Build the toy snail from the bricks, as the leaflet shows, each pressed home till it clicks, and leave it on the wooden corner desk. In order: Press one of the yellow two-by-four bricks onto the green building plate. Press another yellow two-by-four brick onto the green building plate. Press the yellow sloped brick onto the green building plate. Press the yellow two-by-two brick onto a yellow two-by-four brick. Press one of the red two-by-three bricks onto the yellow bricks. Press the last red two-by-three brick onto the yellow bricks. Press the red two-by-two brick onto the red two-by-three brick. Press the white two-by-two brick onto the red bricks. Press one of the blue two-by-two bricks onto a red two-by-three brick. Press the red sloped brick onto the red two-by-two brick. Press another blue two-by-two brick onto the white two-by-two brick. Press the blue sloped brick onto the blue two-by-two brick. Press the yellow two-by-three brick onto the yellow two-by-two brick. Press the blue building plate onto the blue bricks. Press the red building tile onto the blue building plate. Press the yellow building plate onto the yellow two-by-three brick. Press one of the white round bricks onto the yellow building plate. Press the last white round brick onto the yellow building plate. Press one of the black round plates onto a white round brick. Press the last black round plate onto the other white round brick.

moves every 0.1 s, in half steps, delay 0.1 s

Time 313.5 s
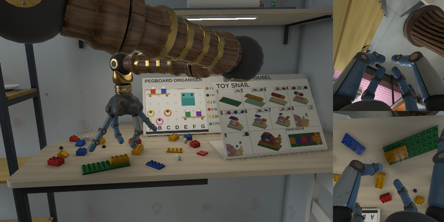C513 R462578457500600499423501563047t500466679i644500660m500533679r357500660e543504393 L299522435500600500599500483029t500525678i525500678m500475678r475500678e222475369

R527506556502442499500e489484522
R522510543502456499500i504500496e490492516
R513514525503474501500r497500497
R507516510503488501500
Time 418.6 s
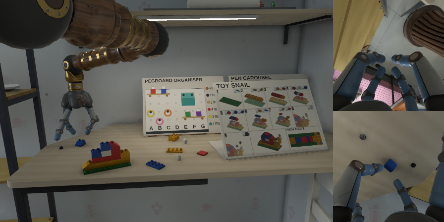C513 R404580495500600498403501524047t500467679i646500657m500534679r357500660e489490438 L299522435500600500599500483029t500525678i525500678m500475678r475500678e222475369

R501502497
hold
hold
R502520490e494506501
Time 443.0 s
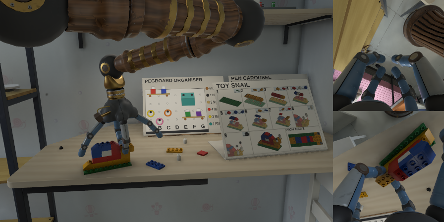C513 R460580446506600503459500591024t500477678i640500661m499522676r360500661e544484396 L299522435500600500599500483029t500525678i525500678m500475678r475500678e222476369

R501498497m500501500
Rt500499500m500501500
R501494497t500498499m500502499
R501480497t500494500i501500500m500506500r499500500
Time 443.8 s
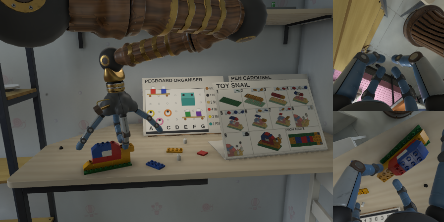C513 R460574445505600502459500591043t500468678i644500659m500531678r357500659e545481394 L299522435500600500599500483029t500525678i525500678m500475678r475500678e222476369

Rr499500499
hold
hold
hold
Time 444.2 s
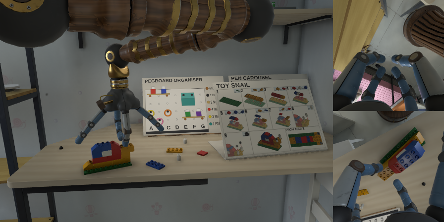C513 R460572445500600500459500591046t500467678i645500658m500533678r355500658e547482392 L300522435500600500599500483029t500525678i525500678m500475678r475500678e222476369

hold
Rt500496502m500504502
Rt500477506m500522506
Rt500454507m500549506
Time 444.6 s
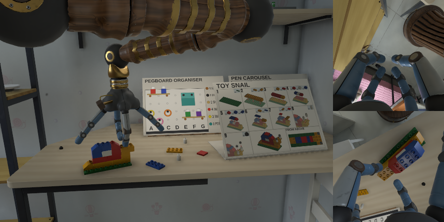C513 R460572445500600500459500591051t500464680i645500658m500535680r354500657e547482392 L299522435500600500599500483029t500525678i525500678m500475678r475500678e222476369

Rt500443502m500560500
Rt500450495m500555494
Rt500469493m500533493
Rt500485495
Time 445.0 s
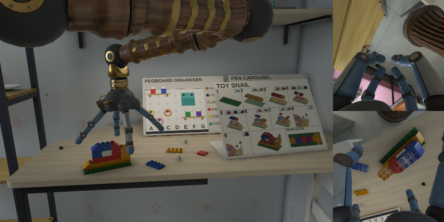C513 R460572445500600500459500591182t500399682i645500658m500601682r354500657e547482392 L299522435500600500599500483029t500525678i525500678m500475678r475500678e222476369

Rt500494498
hold
hold
Rt500501500
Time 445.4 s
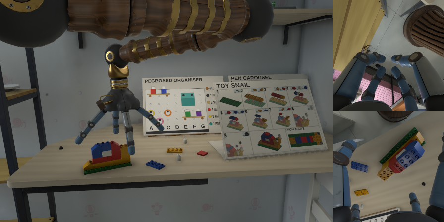C513 R460572445500600500459500591195t500390679i645500658m500609679r354500657e547482392 L299522435500600500599500483029t500525678i525500678m500475678r475500678e222476369

R501498497500502500500t500505500m500496500
R505494497500506500500t500511500m500491500
R512490496500510500500t500512500m500488500
R518490495500518500500t500510500m500488500e509492486
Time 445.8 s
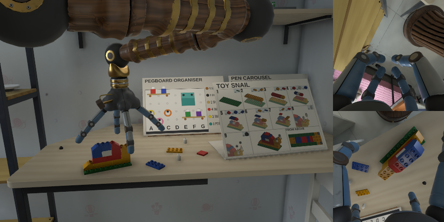C513 R460571445500600500462500593184t500398679i645500658m500602679r354500657e547482391 L299522435500600500599500483029t500525678i525500678m500475678r475500678e222476369

R524492494500526500500t500506500m500488500e510490484
R528496493500530500500t500505500m500488500
R529498492500532500500t500505500m500488500
R529500492500534500500t500507500m500488500
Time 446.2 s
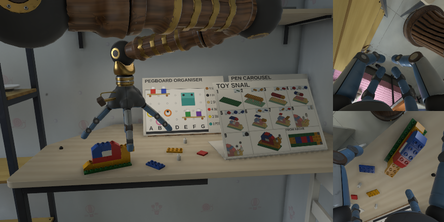C513 R466570444500600500482500598159t500408679i645500658m500587679r354500657e550480387 L299522435500600500599500483029t500525678i525500678m500475678r475500678e222476369

R532500493500534500500t500508500m500488500
R531502491500534500500t500508500m500488500
R531502491500534500500t500508500m500488500e510502477
R531504491500534500500t500508500m500488500e510500477
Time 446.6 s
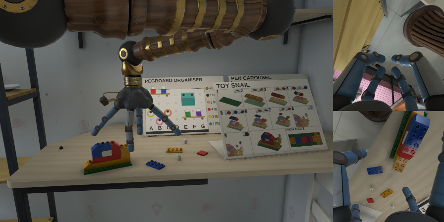C513 R471570443500600500506500600138t500416679i645500658m500574679r354500657e553481381 L299522435500600500599500483029t500525678i525500678m500475678r475500678e222476369

R532506493500534500500t500508500m500488500e510504477
R531508491500532500500t500509500m500488500e510508477
R531510491500532500500t500509500m500488500e509508478
R530516493500534500500t500511500m500488500
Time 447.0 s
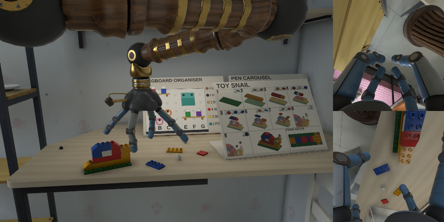C513 R479572441500600500535500594110t500428679i645500658m500558679r354500657e556482374 L299522435500600500599500483029t500525678i525500678m500475678r475500678e222476369

R530520493502532499500t500512499m500488497
R528526493502530499500t500512499m500488492
R523534493500526500500t500512500m500489490
R517542494500520500500t500511500m500489487
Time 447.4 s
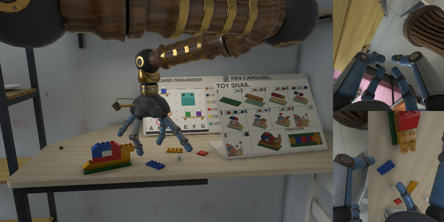C513 R486578440500600500557500582079t500443679i645500658m500542673r354500657e558486369 L300522435500600500599500483029t500525678i525500678m500475678r475500678e222476369

R509542495500512500500t500511497m500495493
R504538495500506500500t500512491m500496495e498520501
R504530498t500510490m500496499e496510506
R501520497502502499500t500511488m500497499e495512507
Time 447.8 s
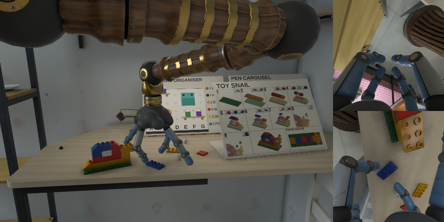C513 R487586440499600500564501577058t500457675i645500658m500534664r354500657e558492367 L300522435500600500599500483029t500525678i525500678m500475678r475500678e222476369

R499510498t500508496m500496498r501500501
R499504498t500506498i495500504m500490494r505500504
Rt500498500i501500500m500499500r500499500
Rt500500497m500503502r498500499
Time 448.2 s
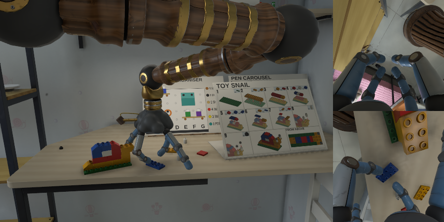C513 R487589440500600500564500576038t500469666i643500660m500526660r357500659e558493367 L300522435500600500599500483029t500525678i525500678m500475678r475500678e222476369

Rt500501498m500504503
R501500497t500503498i497500502m500495497r503500503
R503510492t500499500i500501500m500500499r501500500
R503520489t500501500i501500499m500502501
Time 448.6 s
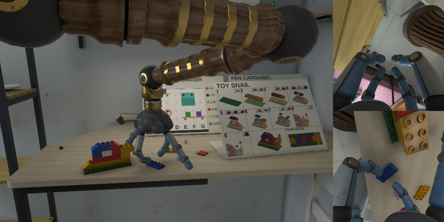C513 R487590440500600500564500577038t500469663i644500659m500527661r355500659e558493367 L299522435500600500599500483029t500525678i525500678m500475678r475500678e222476369

R504522491r498500498
R504522495t500501500
R501516497
R499510498
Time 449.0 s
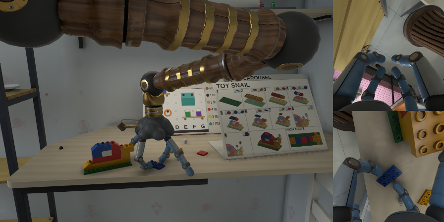C513 R488594438500600500564500577041t500470663i646500657m500530663r354500657e558497366 L300522435500600500599500483029t500525678i525500678m500475678r475500678e222476369

hold
hold
R500502500t500503500m500497500
R498502501t500505500m500495500
hold
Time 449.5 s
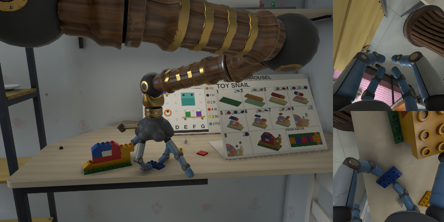C513 R488595439500600500564500577040t500470663i646500657m500530662r354500657e558497366 L299522435500600500599500483029t500525678i525500678m500475678r475500678e222476369

Rt500504501m500496501
Rt500504501m500496501
Rt500504501m500496501
Rt500499500m500499500
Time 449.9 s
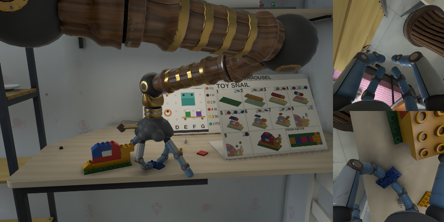C513 R488595439500600500564500577028t500477663i646500657m500524663r354500657e558498366 L299522435500600500599500483029t500525678i525500678m500475678r475500678e222476369

Rt500501498i497500503m500497497r503500503
Rt500502498i492500506m500496497r508500506
R501500497r508500506
R501492497i492500506r508500506
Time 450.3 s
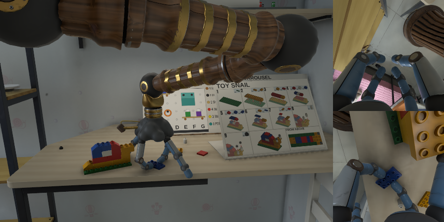C513 R488595439500600500564500577026t500477662i641500662m500523662r359500662e558498366 L300522435500600500599500483029t500525678i525500678m500475678r475500678e222476369

R502482499i492500506r508500506
R502468499500502500500t500502499i492500505r508500505e499478507
R499456498500504500500i492500505r508500505e501468506
R488438504500502500500i492500505r508500505
